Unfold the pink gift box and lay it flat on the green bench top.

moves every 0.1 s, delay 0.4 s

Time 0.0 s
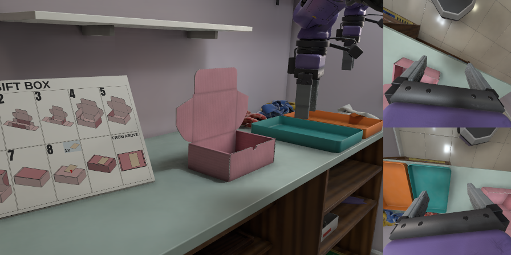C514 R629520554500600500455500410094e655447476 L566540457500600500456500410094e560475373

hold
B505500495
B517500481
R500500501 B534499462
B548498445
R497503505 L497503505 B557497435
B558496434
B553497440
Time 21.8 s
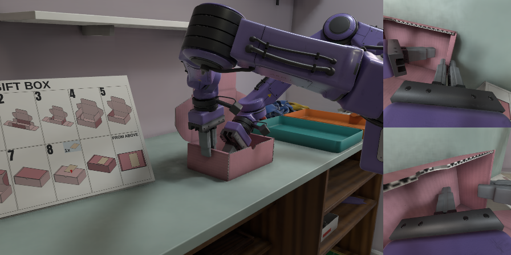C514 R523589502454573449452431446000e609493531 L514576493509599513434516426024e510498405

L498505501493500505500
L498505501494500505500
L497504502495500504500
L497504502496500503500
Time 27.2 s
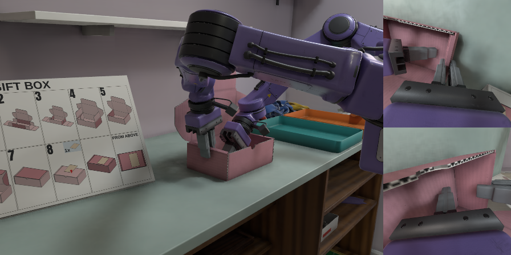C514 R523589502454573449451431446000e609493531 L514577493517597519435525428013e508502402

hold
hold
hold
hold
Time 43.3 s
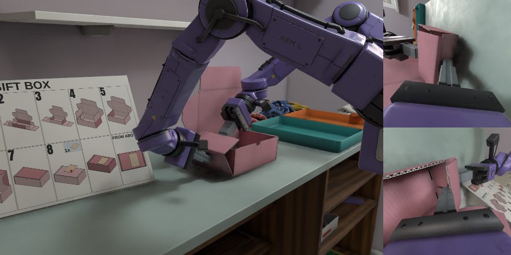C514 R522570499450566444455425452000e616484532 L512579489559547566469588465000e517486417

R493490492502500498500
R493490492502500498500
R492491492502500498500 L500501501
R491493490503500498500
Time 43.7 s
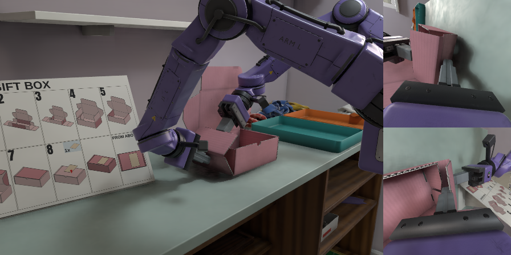C514 R519567496452568445454427449000e614481528 L512579489559547566469588465000e517487417

R491494490503500498500 L501502501
R491496490502500498500
R492497491502500498500
R493498493 L500500500
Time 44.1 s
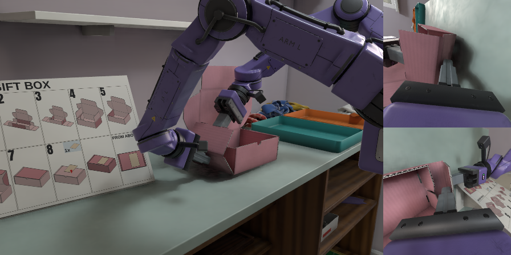C514 R517564494454571447452430448000e612479523 L512579489559547566469588465000e517487417

R494498494
R496499496
R498499498500500500500
hold
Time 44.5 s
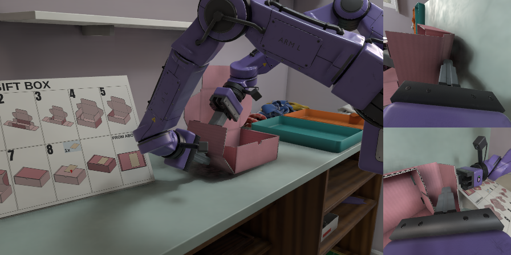C514 R514563490456574449450432446000e609478518 L513580490559547566469588465000e517487417

hold
R500500500
hold
hold
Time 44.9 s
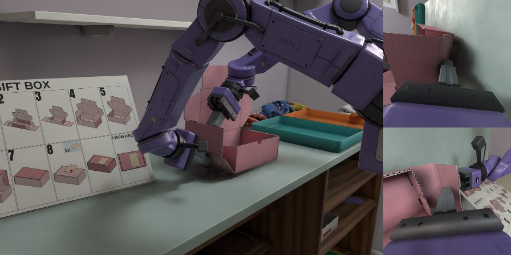C514 R513563490456574449450433445000e608478517 L512580490559547566469588465000e517487417

hold
hold
L502499499
L503498499
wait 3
R499500498501500500500 L501500500501500499500
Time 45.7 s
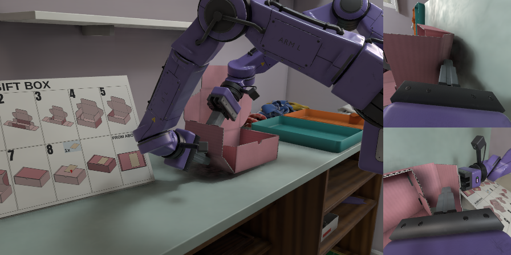C514 R513563490456574449450433446000e608478517 L513579489559547566469588464000e517487417

R497501496501500499500
R495501494502500499500 L501500500503500497500
R493502492502500498500 L500500500504500497500
R492503490503500498500 L500500500504500496500
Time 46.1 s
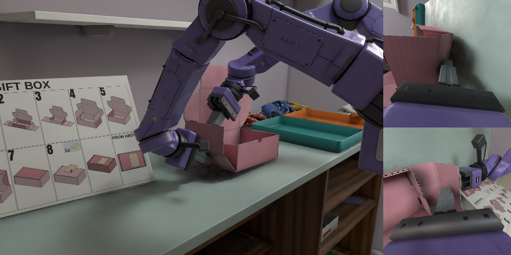C514 R513563489456574450450433445000e608478517 L513579489559547566469588465000e517487417

R491503490503500497500 L500500500504500496500
R491503489503500497500 L501500500505500496500
R491503490 L501500501505500496500
R490504491502500498500 L501500501505500496500e496510499
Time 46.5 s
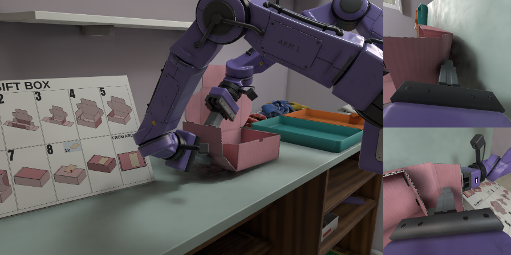C514 R511563487457576451449435444000e606478513 L513579489560543567472590468000e516489416

R491505491502500498500 L501500501504500496500
R492504493502500498500 L501500501503500497500
R495503495502500499500e495505496 L500500501503500497500
R498502497
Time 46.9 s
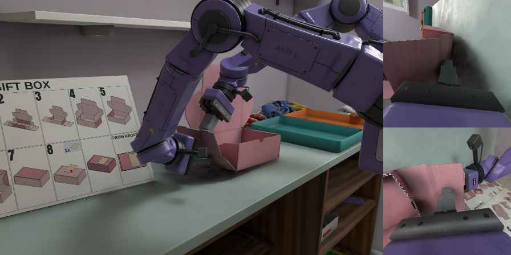C514 R508565484460579453447438442000e603480508 L513579489562536569476593473000e514493414

R499501499
hold
hold
hold
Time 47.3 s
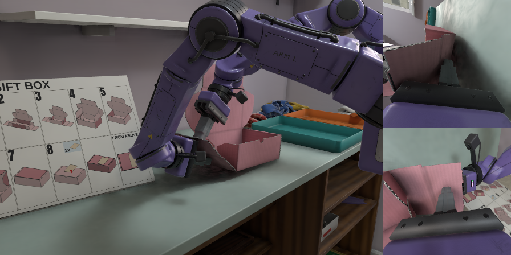C514 R506566482461581455446441440000e601482506 L513579489563531571479595476000e513495414

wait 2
R503497502
R507494505
R511492511499500501500
R513491515
R516491518
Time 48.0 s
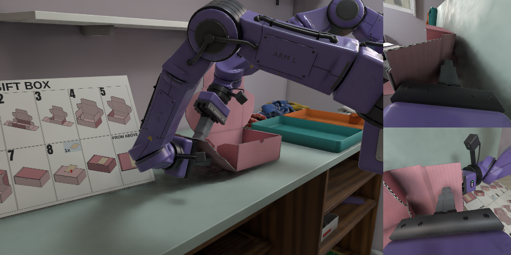C514 R505566482461581455446441440000e601482506 L513579490564531571480595476000e513495414

R517491519499500500500
R519491520
R519492521
R520492521501500499500
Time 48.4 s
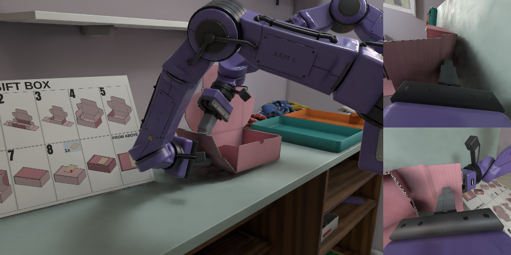C514 R510563486460580455446440441000e604478510 L513579490564531571480595476000e513495414

R521493521502500498500
R522494521503500497500
R522495522504500496514
R522495522505500495506
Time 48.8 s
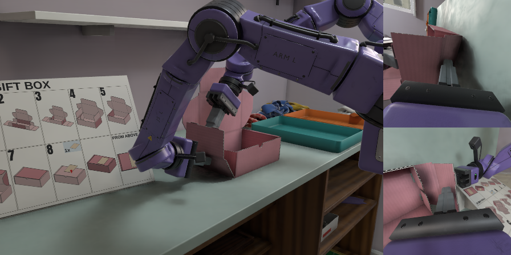C514 R515561492460579454446439441000e610474515 L513579490564531571480595477000e513495414

R522495523506500494500
R522495522507500493507
R522495521508500492510
R522495520509499492500
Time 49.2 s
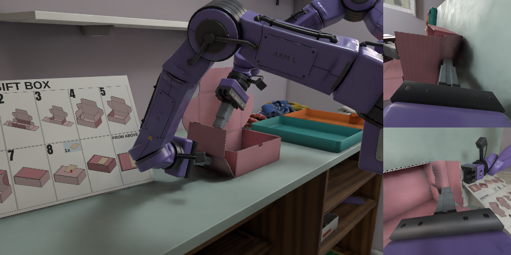C514 R522558500462582457445443439011e615470516 L513579490564531571480595477000e513495414

R521495518509500492500
R518496515507500493500
R513496511505500495500
R508498507503500497500
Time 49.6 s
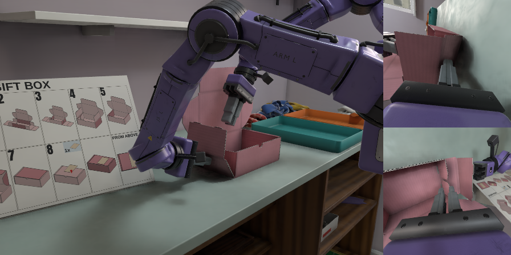C514 R531557508470589465440454434012e618465513 L513579490564531571480595477000e513495414

R504499503502500498505
R501500501501500499500
hold
R500500500500500500497
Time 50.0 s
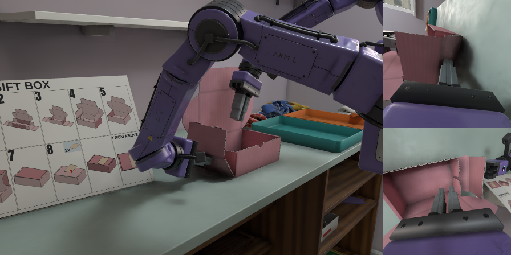C514 R535555512476593471437462432012e619463510 L513579490564531571480595477000e513495414

hold
hold
R502500503 L497497497498500502500
R505500506501500499503 L494495494495500505500
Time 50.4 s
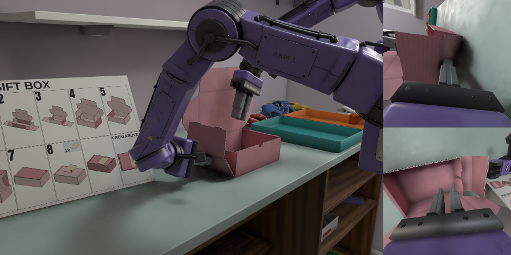C514 R536555513477593473437464431015e619463510 L513579490564531571480595477000e513495414

R510501511503500498500 L490492490491500508500
R514501513504500497503 L488489488489500510500
R516501515504500496500 L488487489486500512500
R516501516504500496500 L490485490485500514514
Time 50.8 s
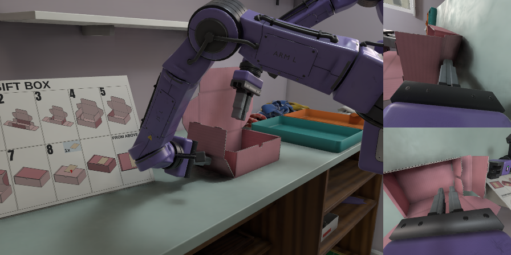C514 R536555513477593473437464431017e620463510 L512579489563534570478594475000e513493414

R516501517505500495500 L493484494484501515507
R516502518505500496505 L495482496484501515500
R516501518505500495500 L497479498484501514505e537465519
R515502518505500496500 L498477498484500514507
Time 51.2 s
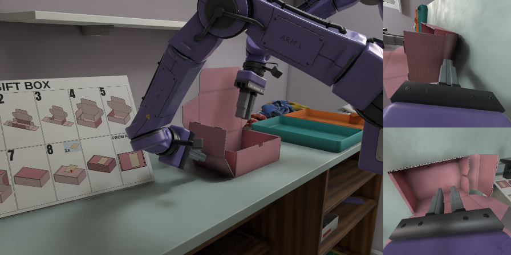C514 R541556518481595477436470430020e621461509 L509575485557551564466586461009e519483415

R514502517505500495500 L498477498484500514500
R513503516505500496504 L498477499485500515504
R513503515505500495500 L498477499485500515500
R512503514504500496500 L499477499484500515506
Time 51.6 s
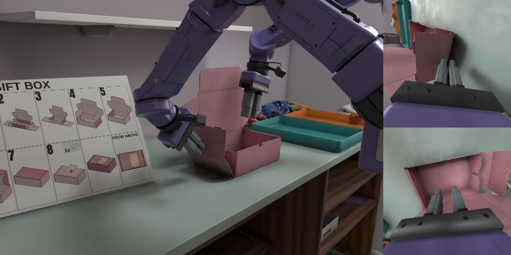C514 R547556525486598483434478428025e622460508 L507568484546573550451568445011e530470421

R513504514504500496500 L501477500484500514500
R512506514504500496500 L503477502484501514507
R512509514505500496500 L506478505484501514500e540492515
R510511512505501496504 L507479507485502514500e533493509
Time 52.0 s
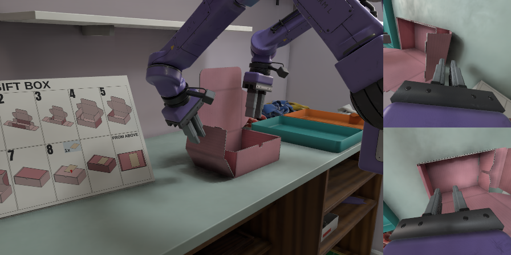C514 R551557530491599488433485427029e622460507 L506561483533586538442550436021e545462427

R507509508 L506485506490501510500e511493494
L503492503495501505500e489492480
R500501501500500499497 Le471494470
Le464496466
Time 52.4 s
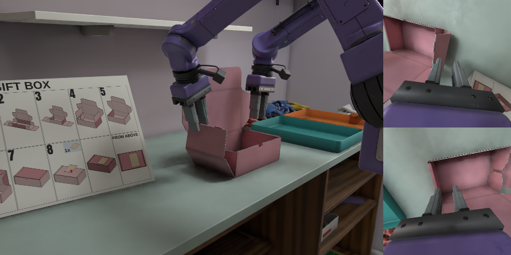C514 R555560534495600493433491427029e621460507 L508553484518596520435527429028e558459432

Le463500466
Le463504467
L501499501e464508468
R502502502501500500500 L502498502498500502507e471509476
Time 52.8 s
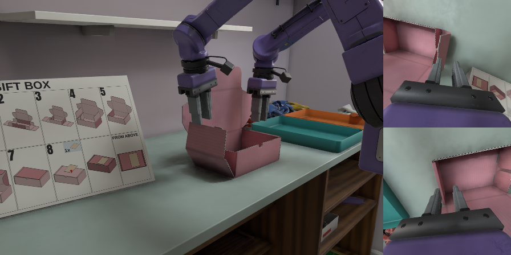C514 R555561535496600494432493427030e620461506 L509552485514598515434521428028e553457424

R505508505502500498500 L505496506493500506500e490505496
R508514508504501497500 L508496511489501510500
R510519510504501497500 L511500514487501513500
R510518510504501497500 L512504515487500513500
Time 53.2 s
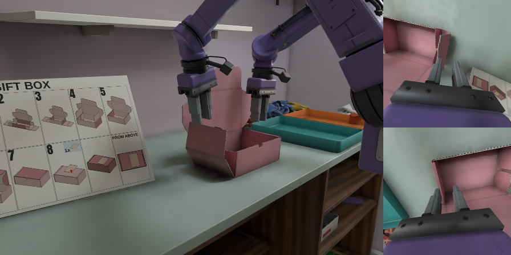C514 R555561535496600494432493427030e620461507 L509551485514598515434521428035e541459413

R508515507 L511507512489500511500
R504510504502500498500 L508507508492500507500
L505505504496500504500
R500502501501500499500
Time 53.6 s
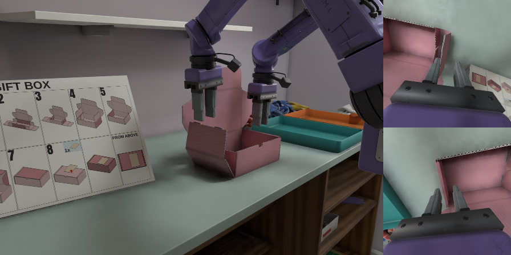C514 R558567539500600499431499427030e617463506 L512551490500600500432500427035e546459421

hold
R501500500
hold
R500501500500500500503 L500501500500500500503
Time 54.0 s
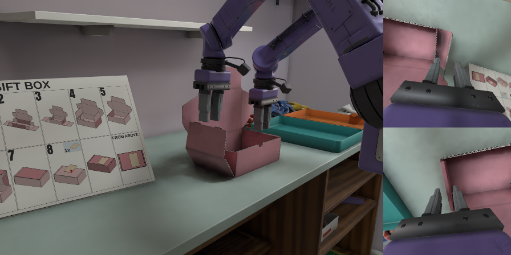C514 R559569540502600500431501427030e616464506 L514553491495600495432492427035e551459427

R500503500 L500504500
R500506500500500500493 L499508499499500500489
R499509501500500501500 L499511499499501501500
R498512501500500501496 L499513499498501501490
R497513501 L499514499
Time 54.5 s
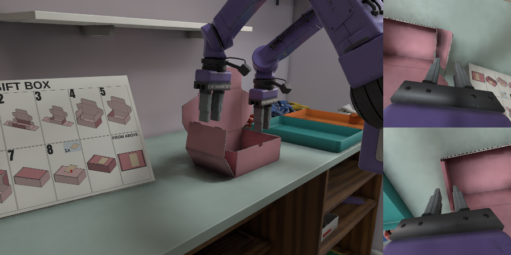C514 R559569540502600500431501427033e616464506 L514553492495600495432493427038e551459428

R498513501500500501500 L499513499499500501497
R498511500 L499511499499500501500
R499507500 L500508499
hold
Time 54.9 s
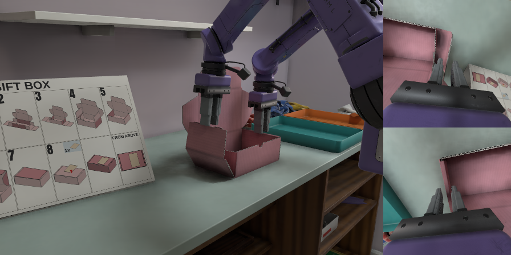C514 R559573540501600500431501427024e614466507 L514557491494600493432491428023e551461430

R500501500500500500503
hold
R500500500500500500495 L500500500
hold
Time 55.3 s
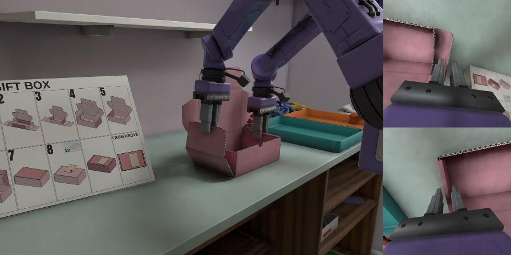C514 R558576540500600500431500427024e613467508 L513560491493599492432489428020e550462431

hold
R500500500
hold
hold
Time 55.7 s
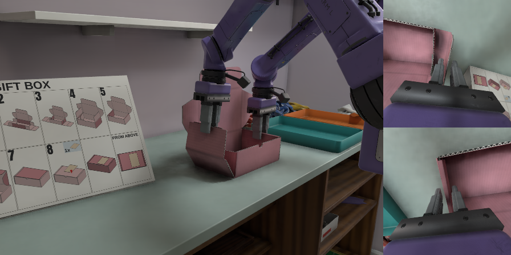C514 R558576540500600500431500427022e613467508 L513561491493599492432489428020e550462431

R500500500500500500478 L500500500500500500488
hold
hold
hold
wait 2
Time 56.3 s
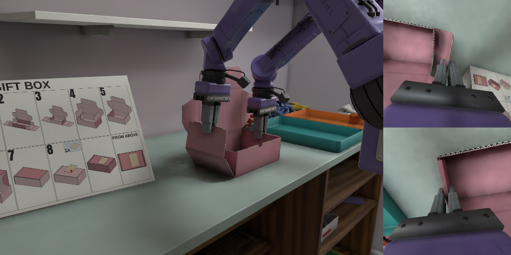C514 R558576540500600500431500427008e613467508 L513561491493599492432489428005e550462431

L500499499502500499500
L499499499504500497500
L498498498507500494500
L497498498509500491500
L496498497511500489500
L496499497512500488500
L497500497512500488500
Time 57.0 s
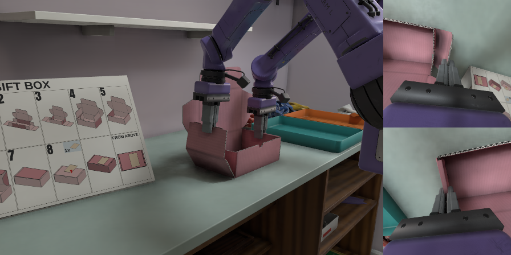C514 R558576540500600500431500427008e613467508 L513560491496600496431494428005e548461429

L497499497512500488500
L498499497513500488500
L497499496513500488500
L497500496513500488500
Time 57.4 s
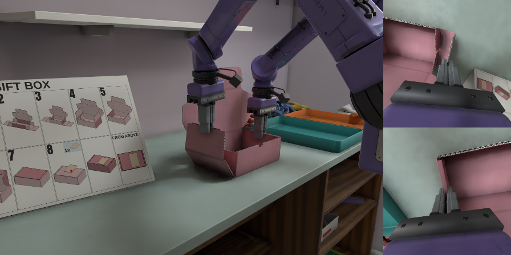C514 R558576540500600500431500427008e613467508 L512560490510599511432515428006e540462420

L497500497512500488500
L497501497512500488500
L498501498512500488500
L497502497513500487500
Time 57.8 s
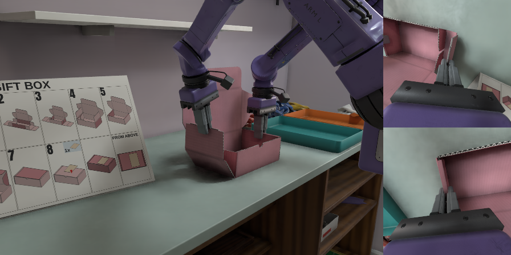C514 R558576540500600500431500427008e613467508 L511560489524594525436535432006e531465410

L498502497513500487500
L497503497513500487500
L498504498513500488500
L499505499513500487500
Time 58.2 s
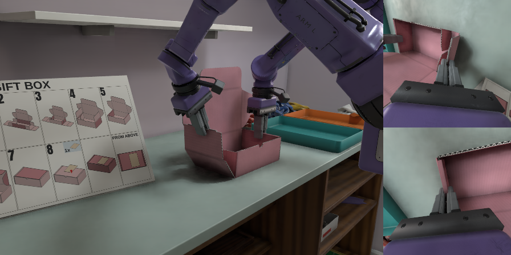C514 R558576540500600500431501427008e613467508 L510560488535586537441551437007e523471401

L500505499513500487500
L500506499512500487500
L500506499512500487500
L500507499512500487500
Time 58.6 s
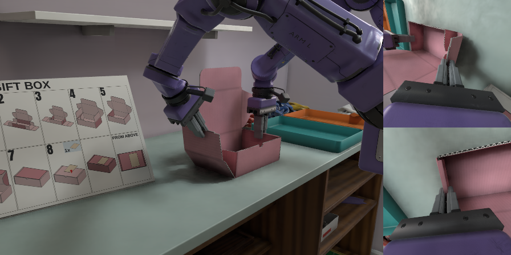C514 R558576540501600501431501427008e613467508 L509560487546574549449567446008e517480393

L499507499513501487500
L499508499513500488500
L499508499512500488500
L500508500510500490500
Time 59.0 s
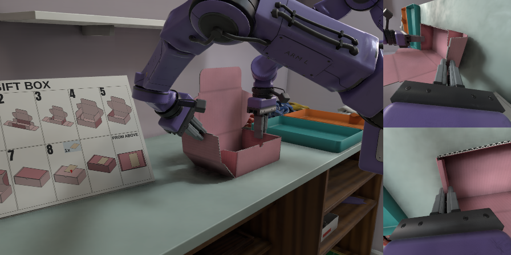C514 R558576540501600501431501427008e613467508 L508561486556557560461582458010e512490387

L501507501508500492500
L502505502505500495505
hold
hold
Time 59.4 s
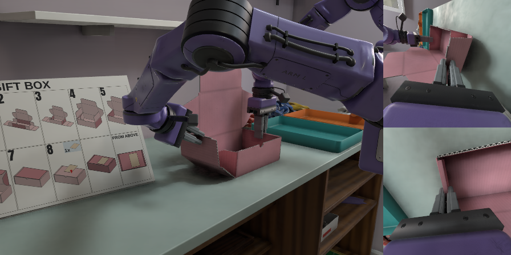C514 R558576540501600501431501428008e613467508 L507563484562542566471591470011e509499384

hold
hold
L502500502498501501500
L502500501496501504509
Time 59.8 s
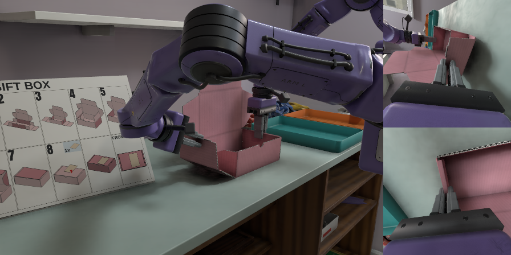C514 R558576540501600501431501427008e613467508 L507564484563538568474592472011e509502384

L501500500492501507500
L500499499489500510515
L499499499487500512500
L499498499486500513486
L499499500486501514500
L501499500485501514500
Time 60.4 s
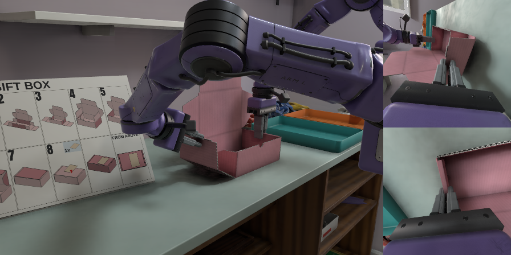C514 R558576540500600500431500427008e613467508 L507564484561547564468588466026e510498385

L502500501485501514500
L502500502485500514500
L502500503486500514500
L502499504486500514500
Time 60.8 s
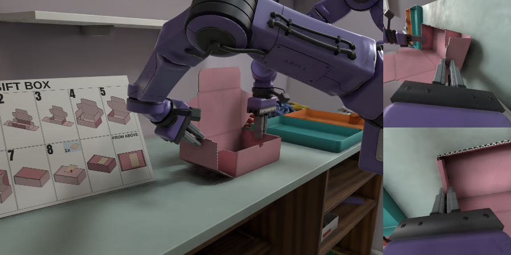C514 R558576540500600500431500427008e613467508 L507564484552565555455576452013e513488389

L503499503486500514500
L503499502485500514500
L502499502485500515500e524476528
L501498502485500515500
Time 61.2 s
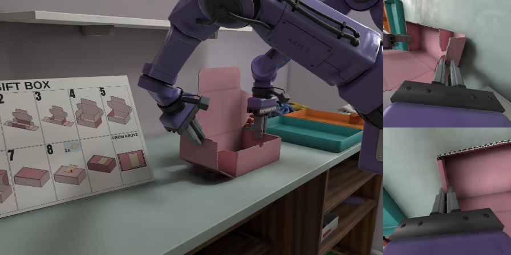C514 R558576540500600500431500427008e613467508 L507564485542580544445561442012e518478396

L502498503486500514500
L504498503486500514500
L504497504487500513500
L504497504487500513500
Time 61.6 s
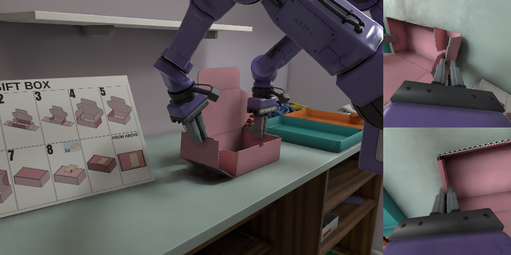C514 R558576540500600500431500427008e613467508 L508564486528592529437540433012e526469406

L502497503489500510500
L502498502492500508500
L501499501495500505500
hold
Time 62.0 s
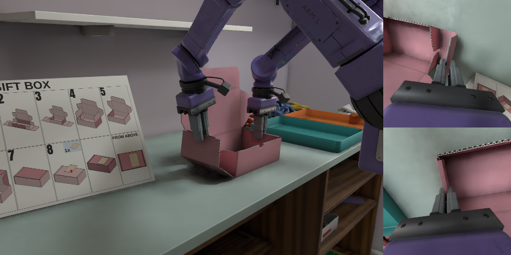C514 R558576540500600500431500427008e613467508 L509563487513598513432518429012e536464417

hold
hold
L500502500499500501500
L500503499497500503503
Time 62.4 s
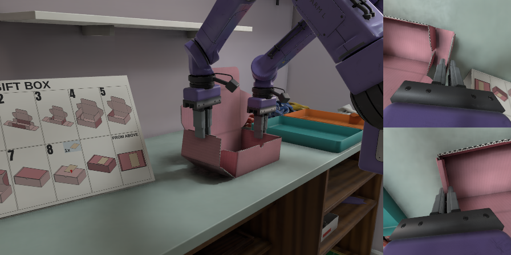C514 R558576540500600500431500427008e613467508 L510563488503600504431505427012e541462422

L500505499495500504500
L500506499495500505496
L500506500495500505500
L500506499496500505500
